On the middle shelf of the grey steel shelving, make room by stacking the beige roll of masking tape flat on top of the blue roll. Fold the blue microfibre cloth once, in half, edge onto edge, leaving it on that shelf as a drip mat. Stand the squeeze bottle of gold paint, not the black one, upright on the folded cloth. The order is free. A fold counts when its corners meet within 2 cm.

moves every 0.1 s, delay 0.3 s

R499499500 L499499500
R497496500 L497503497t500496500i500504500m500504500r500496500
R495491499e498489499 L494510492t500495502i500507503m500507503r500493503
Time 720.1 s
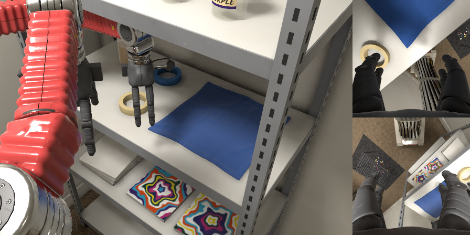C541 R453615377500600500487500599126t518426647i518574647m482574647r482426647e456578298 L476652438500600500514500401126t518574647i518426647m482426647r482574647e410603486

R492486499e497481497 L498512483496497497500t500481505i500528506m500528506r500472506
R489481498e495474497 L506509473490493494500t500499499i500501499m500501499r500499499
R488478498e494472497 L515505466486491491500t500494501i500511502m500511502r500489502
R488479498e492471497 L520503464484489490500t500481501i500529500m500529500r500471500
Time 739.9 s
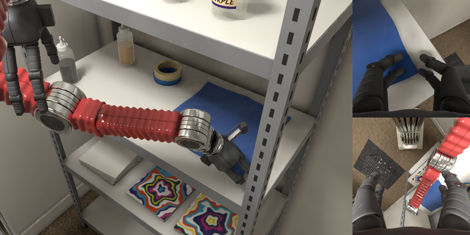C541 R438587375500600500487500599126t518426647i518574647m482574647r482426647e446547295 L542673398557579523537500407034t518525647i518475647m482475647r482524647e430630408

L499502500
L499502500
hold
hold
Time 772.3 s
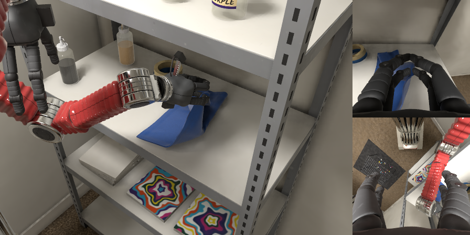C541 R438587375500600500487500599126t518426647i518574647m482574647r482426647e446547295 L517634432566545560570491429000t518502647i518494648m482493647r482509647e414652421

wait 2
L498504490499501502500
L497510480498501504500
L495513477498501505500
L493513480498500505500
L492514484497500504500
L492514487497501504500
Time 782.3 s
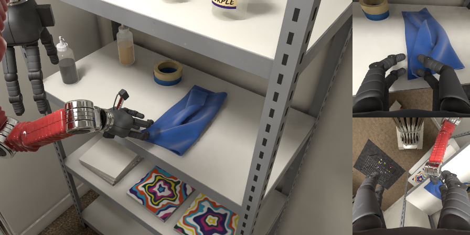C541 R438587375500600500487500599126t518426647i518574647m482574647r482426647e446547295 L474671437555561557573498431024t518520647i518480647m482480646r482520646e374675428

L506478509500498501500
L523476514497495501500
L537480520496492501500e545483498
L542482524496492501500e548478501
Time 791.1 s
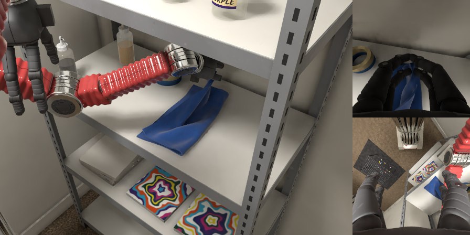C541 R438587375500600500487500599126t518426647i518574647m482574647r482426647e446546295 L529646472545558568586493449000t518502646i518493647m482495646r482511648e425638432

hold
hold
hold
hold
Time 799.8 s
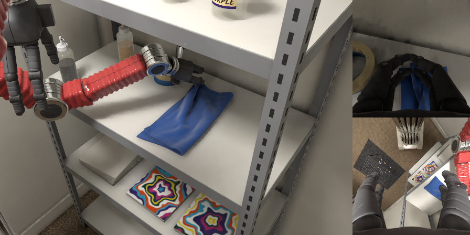C541 R438587375500600500487500599126t518426647i518574647m482574647r482426647e446546295 L518668495560561552578474443000t518502646i518493647m482495646r482511648e406654446

hold
hold
hold
hold
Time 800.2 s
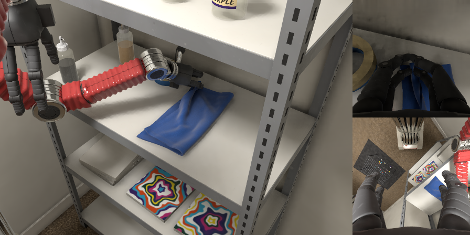C541 R438587375500600500487500599126t518426647i518574647m482574647r482426647e446546295 L517672495559561552578474443000t518502646i518493647m482495646r482511648e405656446

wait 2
Lt500469477i500545462m500543465r500452462
Lt500484488i500530479m500527481r500467479
Lt500506498i500502495m500500497r500494495
Lt500517501i500487500m500485501r500508499
Li500486501m500484501r500510499
Lm500484502r500511500
Lm500494500r500505500
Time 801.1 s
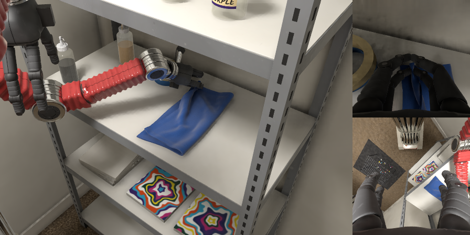C541 R438587375500600500487500599126t518426647i518574647m482574647r482426647e446546295 L517671495560561552578474443000t518505645i518494646m482494645r482511647e405656446

Lm500499500r500501500
Li500499500m500502500r500499500
Lm500502500
hold
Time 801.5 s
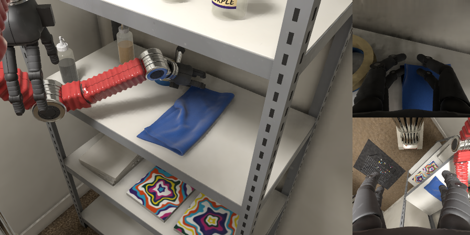C541 R438587375500600500487500599126t518426647i518574647m482574647r482426647e446546295 L517671495560561552578474443023t518519647i518481647m482478647r482521646e405656446

hold
L499498500502499503500
L499498501504497507500
L498498501505495510500
L497498501507493513500
L497497502508493514500
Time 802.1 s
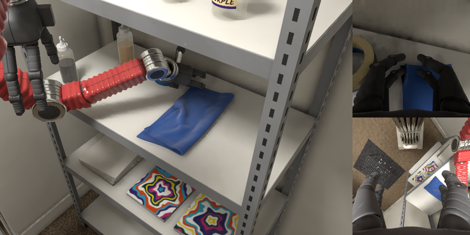C541 R438587375500600500487500599126t518426647i518574647m482574647r482426647e446546295 L517671495558561553578476443024t518520647i518480647m482480647r482521646e405655446

L497498502507493513500
L495498503507493512500
L494498504506494512500
L492498506505495510500
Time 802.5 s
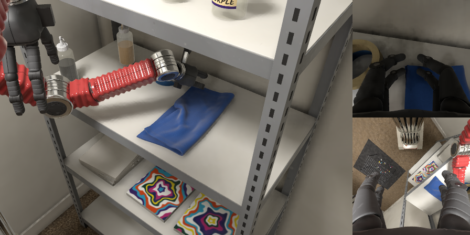C541 R438587375500600500487500599126t518426647i518574647m482574647r482426647e446546295 L516671496541565564586496449024t518520647i518480647m482480647r482521646e412649444

L490497507504496507500
L493488504503498504500
L498477497t500502500i500498500m500499500r500501500
L500473484499500499500t500505500i500495500m500495500r500504500
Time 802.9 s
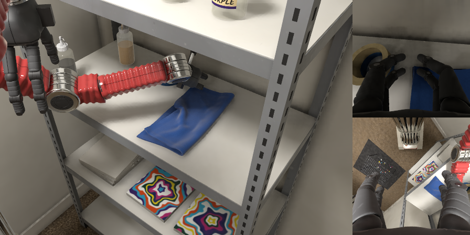C541 R438587375500600500487500599126t518426647i518574647m482574647r482426647e446546295 L513671498523564573589516458024t518520647i518480647m482480647r482521646e419643443

L498476472497501497500
L493481465497501496500e494511490
L488485462498501496500
L481493461498501497500r500501500
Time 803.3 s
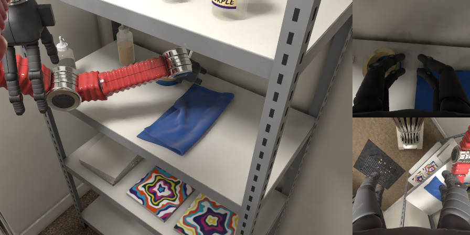C541 R438587375500600500487500599126t518426647i518574647m482574647r482426647e446546295 L512664496520563575589519459028t518522647i518478647m482478647r482522646e420642442

L474499461497500497500
L470502460497500497500
L468503459498501497500
L469503458498501497500
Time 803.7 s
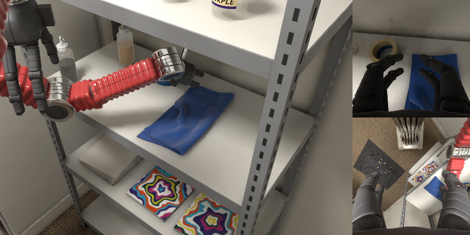C541 R438587375500600500487500599126t518426647i518574647m482574647r482426647e446546295 L507658480526565572589513457034t518525647i518475647m482475647r482524646e415649437

L469503459498500497500e476521469
L469504458498500497500e474519455
L470503461498500498500e474515459
L475502469498500498500
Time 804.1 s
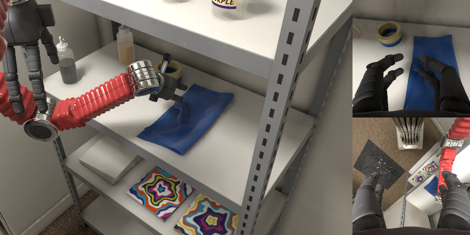C541 R438587375500600500487500599126t518426647i518574647m482574647r482426647e446546295 L496659465530566569589507455034t518525647i518475647m482475647r482525646e405660428

L482502478
L491501489
L497499496500500500500
hold
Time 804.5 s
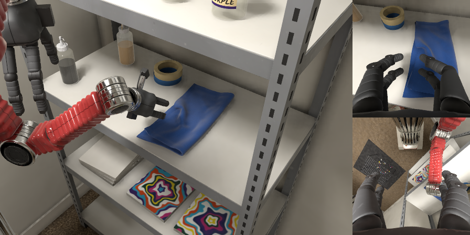C541 R438587375500600500487500599126t518426647i518574647m482574647r482426647e446546295 L482661445534567566589501454034t518525647i518475647m482475647r482525646e394667412

hold
L500511498501502501500
L501523496502505502500
L501524496501504502500
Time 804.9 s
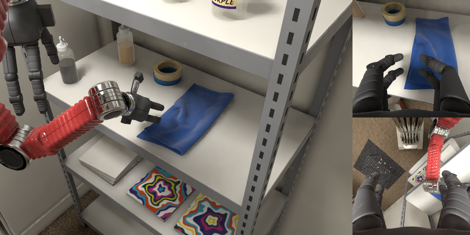C541 R438587375500600500487500599126t518426647i518574647m482574647r482426647e446546295 L479661443534567566589500454034t518525647i518475647m482475647r482525646e392667411

L500519498
L499510499
hold
hold
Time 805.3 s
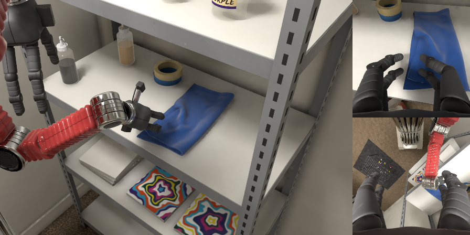C541 R438587375500600500487500599126t518426647i518574647m482574647r482426647e446546295 L480669441535567566587503450034t518525647i518475647m482475647r482525646e388669411

hold
hold
L500500500
L500501500e500501506
L499501500
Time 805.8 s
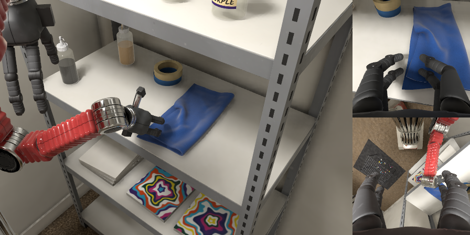C541 R438587375500600500487500599126t518426647i518574647m482574647r482426647e446546295 L480672441535567565587503450034t518525647i518475647m482475647r482525646e387670411

L499501500
L499501500
L499501500
L499502500r500500501
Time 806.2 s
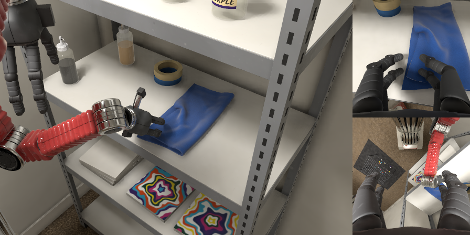C541 R438587375500600500487500599126t518426647i518574647m482574647r482426647e446546295 L480673441535567565587503450034t518525647i518475647m482475647r482525646e387670412

Lt500498500i500502500m500502500r500499501
L500500499t500497499i500503499m500503499r500498500
L502501499t500490497i500513496m500513497r500488497
L502501499t500497500i500503500m500502500r500498500
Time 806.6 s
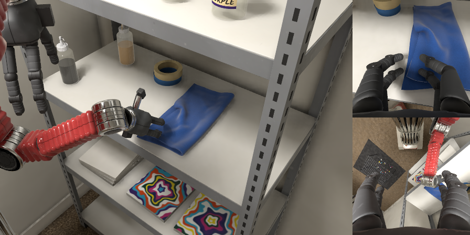C541 R438587375500600500487500599126t518426647i518574647m482574647r482426647e446546295 L480673441536567565587503450034t518525647i518475647m482475647r482525646e386670412

L502500498t500497501i500503501m500503501r500497501
L502500498i500500502m500501502r500498502
L502500498t500496500i500504500m500503500r500498501
L502500499t500496500i500504500m500505500r500497501
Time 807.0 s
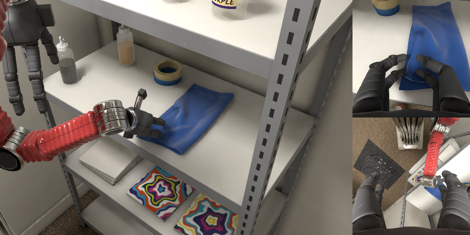C541 R438587375500600500487500599126t518426647i518574647m482574647r482426647e446546295 L481673441535567565587503450020t518518646i518482645m482482645r482519645e387670412

L502501499t500493497i500510496m500510496r500492497
L502500498t500499500i500501500m500501500r500501501
L502500498t500498501i500502501m500501501r500499501
L502500499t500498502i500501502m500501502r500499502
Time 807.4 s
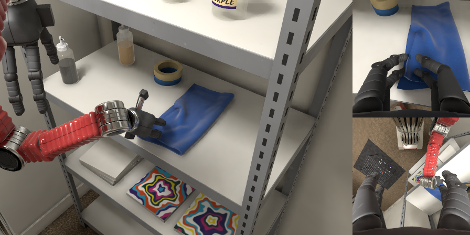C541 R438587375500600500487500599126t518426647i518574647m482574647r482426647e446546295 L482673440535567565587503450013t518514646i518485646m482485646r482514646e388669411

L502500499t500496501i500503501m500504501r500499502e503499504
L502500499t500494500i500505500m500505500r500498502
Lt500494499i500505500m500506499r500497501
Lt500494500i500505500m500507499r500496501
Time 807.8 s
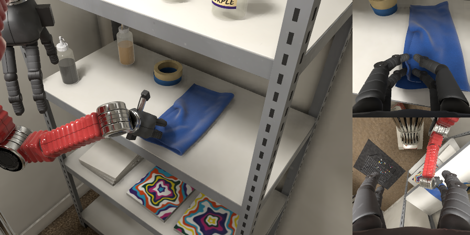C541 R438587375500600500487500599126t518426647i518574647m482574647r482426647e446546295 L483674439535567565587503450006t518511647i518489647m482487647r482509645e389669411

L499501500t500494500i500506500m500507499r500496500
Li500507500m500503499r500495500
Lt500495498i500507497m500509497r500495498
Lt500484492i500522488m500524489r500480490
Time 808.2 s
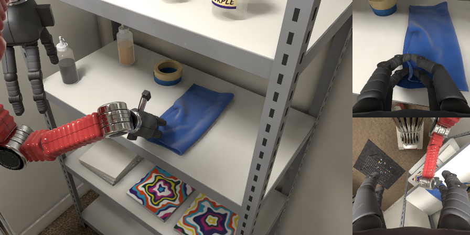C541 R438587375500600500487500599126t518426647i518574647m482574647r482426647e446546295 L484673439535567565587503450000t518505648i518492648m482489648r482507647e390669412

Lt500473483i500537474m500539475r500465477
Lt500464472i500548458m500551458r500454460
Lt500464472i500548457r500453459
Lm500550458r500454460
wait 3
L499496500500501500500
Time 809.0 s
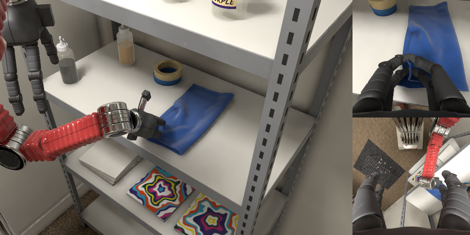C541 R438587375500600500487500599126t518426647i518574647m482574647r482426647e446546295 L484673439535567565587503450000t518502647i518493648m482490648r482505646e389669412

L498492499500502500500
L496487498500503500500
L494484496500504499500
L491489493499505499500
L489497492499505499500
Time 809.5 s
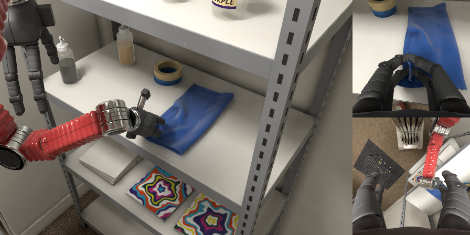C541 R438587375500600500487500599126t518426647i518574647m482574647r482426647e446546295 L483671439537567564586503448000t518502647i518493648m482491648r482505646e389669412

L491504493500504499500
L494509494500503499500t501466474
L497509496
L499507498
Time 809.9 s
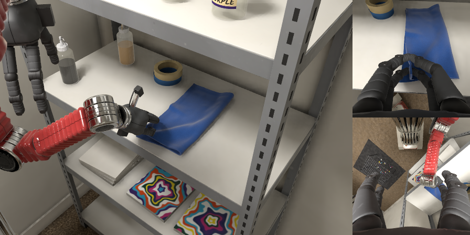C541 R438587375500600500487500599126t518426647i518574647m482574647r482426647e446546295 L480669436542567561582501442000t518502647i518493648m482491648r482505646e386670412

hold
hold
L499499500
hold
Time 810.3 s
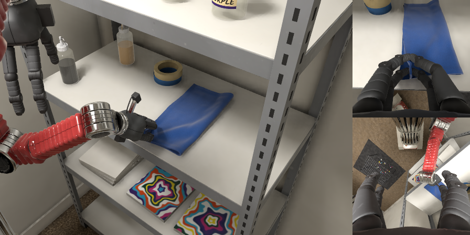C541 R438587375500600500487500599126t518426647i518574647m482574647r482426647e446546295 L479673434544567560581501441000t519502647i518493648m482491648r482505646e382672411

hold
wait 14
Lt500466474i500548458m500549459r500454461
Lt500477483i500537472m500539472r500465474
Lt500499495i500511491m500513491r500491492
